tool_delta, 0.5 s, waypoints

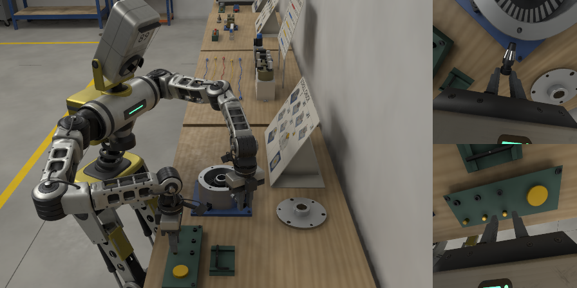R -136 849 962, 0 100 0, -4 0 -100, 30. L 69 841 1124, -1 100 0, 88 0 47, 21. Base. Camera 912, -1 48 87, 100 2 0

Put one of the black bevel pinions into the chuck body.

R499500500500500500499 L526501499500500503479 B500500500
